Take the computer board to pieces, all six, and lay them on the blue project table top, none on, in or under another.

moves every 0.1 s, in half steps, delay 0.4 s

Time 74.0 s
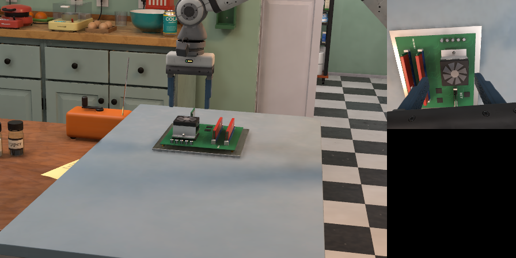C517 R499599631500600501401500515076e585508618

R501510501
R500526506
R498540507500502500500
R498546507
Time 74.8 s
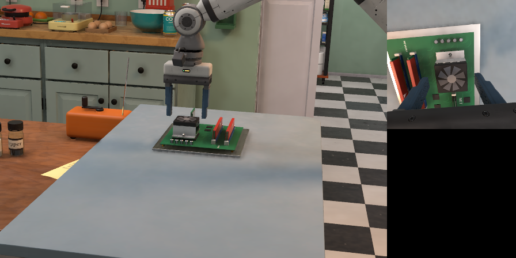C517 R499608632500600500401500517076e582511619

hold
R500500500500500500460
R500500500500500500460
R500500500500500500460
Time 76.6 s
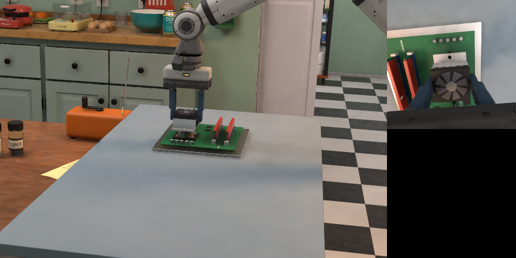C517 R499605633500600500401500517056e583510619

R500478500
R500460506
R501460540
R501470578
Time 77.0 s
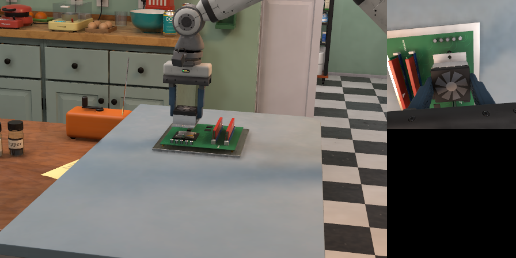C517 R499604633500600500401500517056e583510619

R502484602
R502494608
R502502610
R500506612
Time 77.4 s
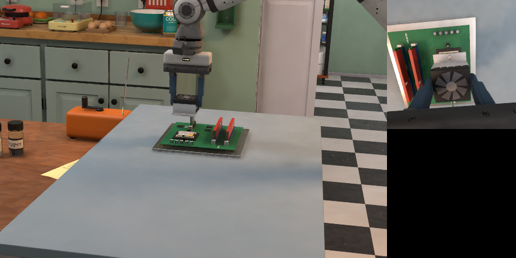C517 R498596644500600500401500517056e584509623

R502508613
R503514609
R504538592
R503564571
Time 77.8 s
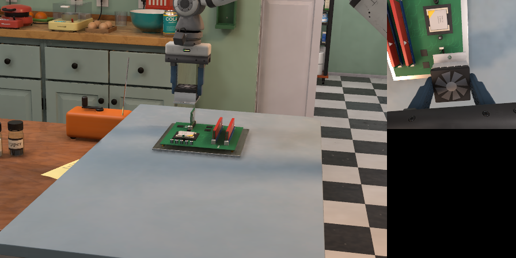C517 R498597668500600500401500517056e582515634

R501572543
R498564518
R498546504
R499528499
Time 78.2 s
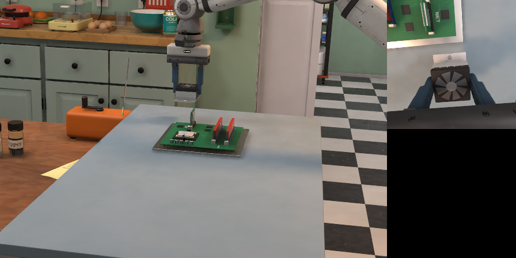C517 R499605685500600500401500517056e579525645

R499512499
R501502499
hold
hold
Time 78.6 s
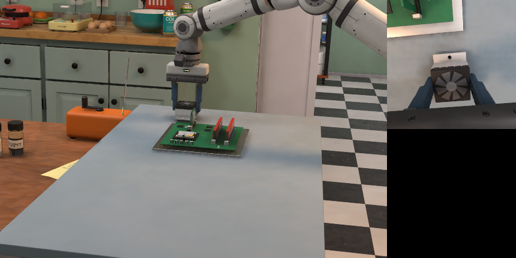C517 R498616687500600500401500517056e577529647

hold
hold
R500500500500500500518
hold
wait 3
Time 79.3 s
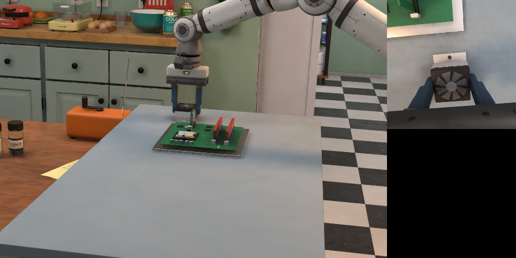C517 R498616687500600500401500517056e577530647

hold
R501488499
R500472500
R500446497
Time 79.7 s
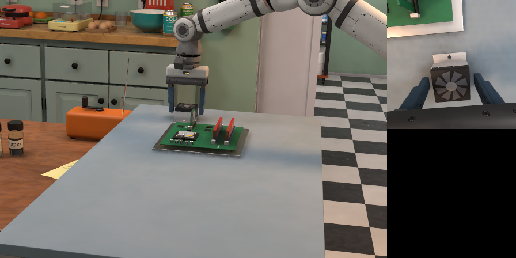C517 R498616687500600500401500517074e577530647

R500420497
R504420475500500500460
R506448439500500500460
R507478411500500500460
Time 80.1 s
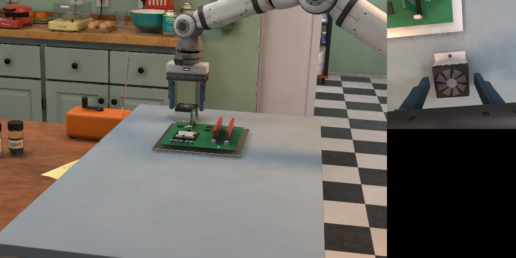C517 R498608687500600500401500517074e578528647

R508498397500500500460
R509510398500500500466
R508512403
R507510420
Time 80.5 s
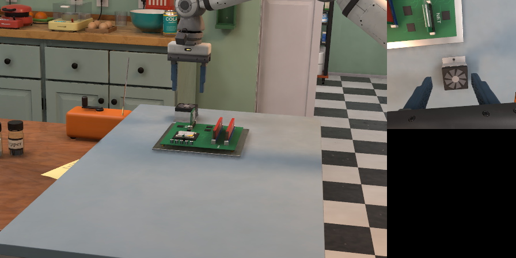C517 R500599673500600501401500517051e582518640

R506508439
R506506465
R502502485
hold
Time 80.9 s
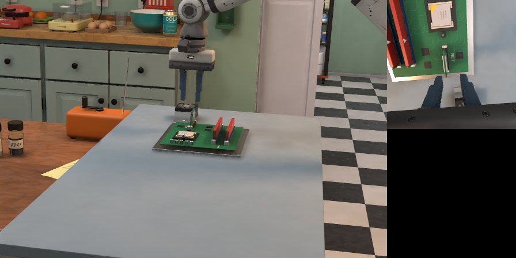C517 R501601655500600501401500517022e585511630

hold
hold
R501516501
R500532503
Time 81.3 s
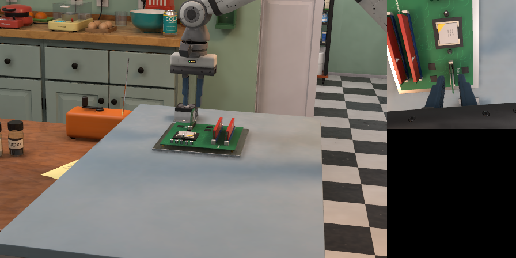C517 R502602651500600501401500517022e585510627

R499542501
R499542499
R501532499
R501522499
R500510500
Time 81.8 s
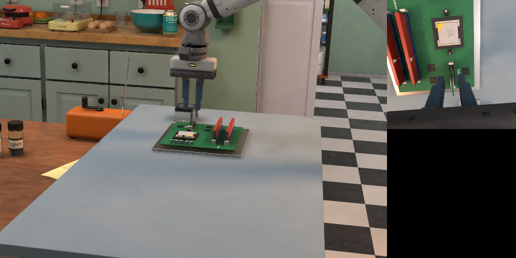C517 R502606651500600501401500517022e583512628

hold
hold
R503498500500500500478
hold
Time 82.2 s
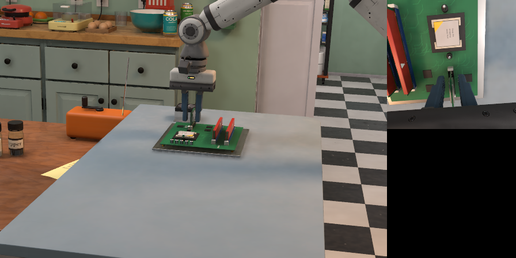C517 R502613651500600501401500517022e582513628

R500500500
hold
hold
hold
hold
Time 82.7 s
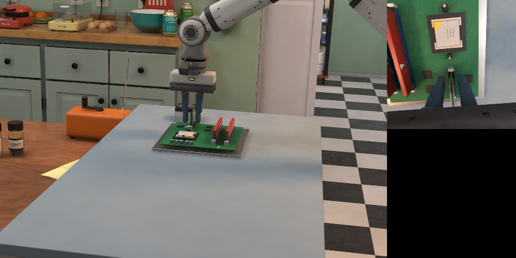C517 R502613651500600501401500517018e582513628

hold
R500498500494500500500
R500494503484500504500
R500490503476500506500
R500490506473500506500
R500490506472500505500
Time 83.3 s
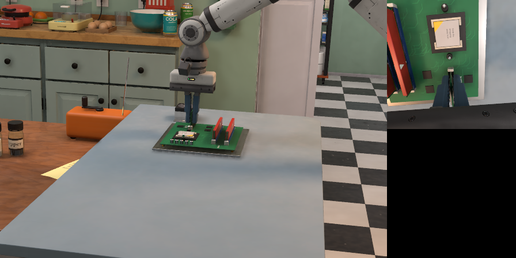C517 R502613651500600500401500517006e582514629

R501490507470500506500
R501486507476500506500
R501482507489500502500
R501476507
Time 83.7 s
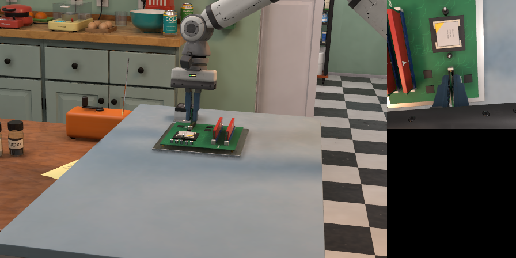C517 R502611651497598481401500517006e583515634

R500476506
R499482501
hold
R501498499
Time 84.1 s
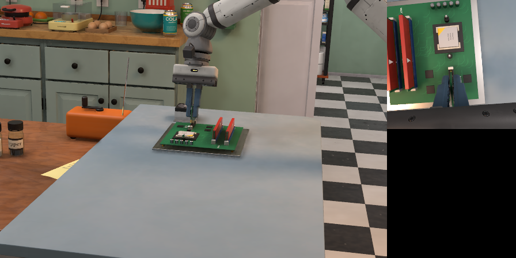C517 R502609652495595470401500517006e583515638

hold
hold
R509492513507500504500
R520486530514502509500
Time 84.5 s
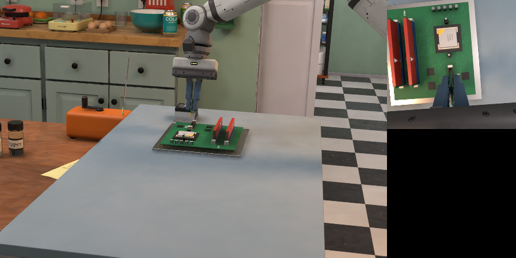C517 R502606653495595470401500517006e584515637

R535492552522504512500
R547512568528504515500
R551528575532502517500
R551534573532502517500
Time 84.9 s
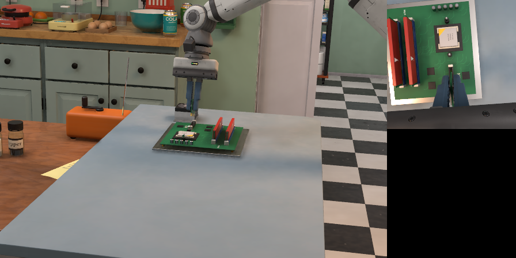C517 R503605655493596473401497517006e587511637

R536540554526504514500
R524544535519502509500
R511536517510502505500
R504524504
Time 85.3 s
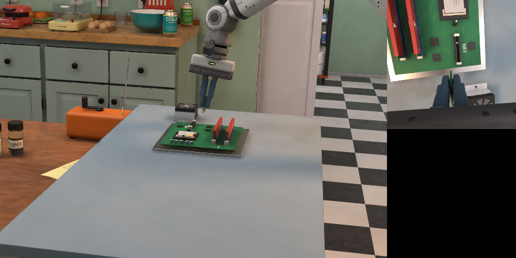C517 R514609671479598496403480517006e596503638

R501512501
hold
hold
R500502500500500500524
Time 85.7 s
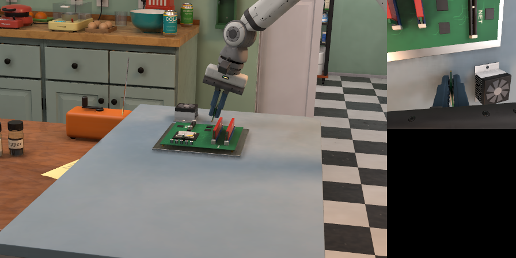C517 R517617676475597505405474517006e597504639

hold
hold
hold
hold
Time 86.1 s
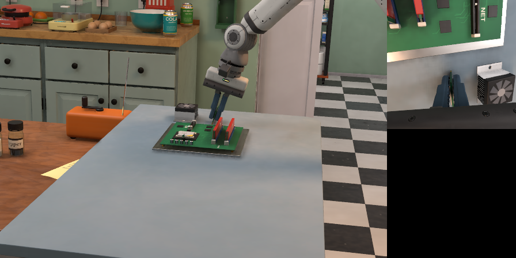C517 R517617676474597505405474517006e597504639

hold
R506498497
R516498496
R524496497
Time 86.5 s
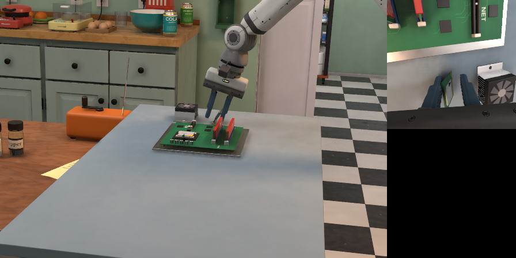C517 R517617676474597505405474517030e597504639

R527494497
R521476497
R516450499
R506434480500500497490
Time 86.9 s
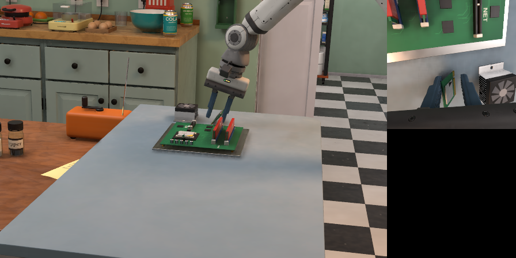C517 R520617675474597505405474517030e598502638

R498436448499500490500
R489456415498498486500
R483482396496500484500
R483502390496500484500
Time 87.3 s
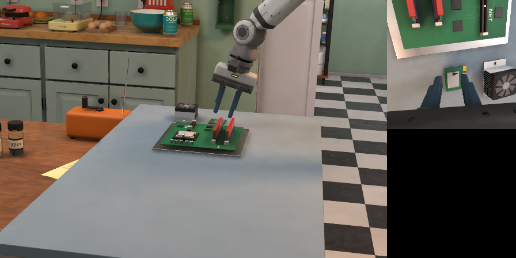C517 R524610675474597505405474517030e604497635

R484510389498500483500
R484510392496500484500
R484508398496500484500
R486508412495500486500
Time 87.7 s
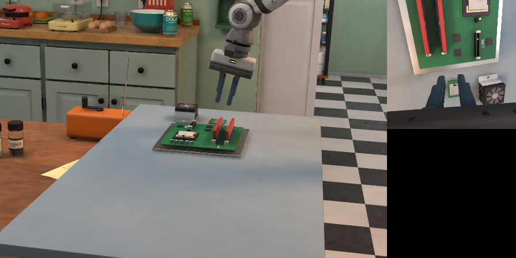C517 R521602656484599503403484517020e603495626

R488506434496500490500
R492502461497500494500
R496500484
R499500496
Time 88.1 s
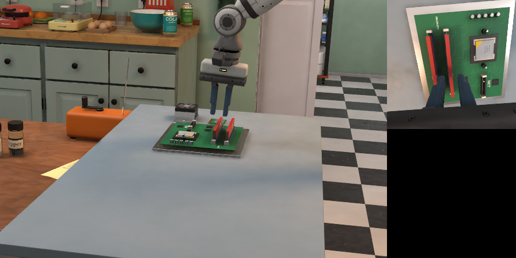C517 R518604633496600502402496517020e597498617

hold
hold
R501518499
R503534497
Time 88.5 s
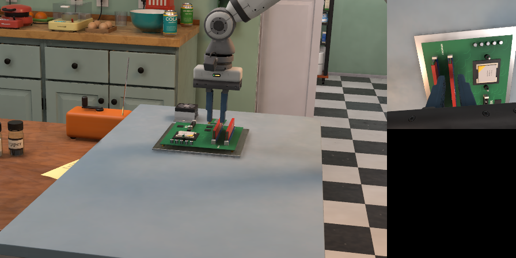C517 R517605626500600500401500517020e595499616

R501536499
R500528500
R500514500
R500504500
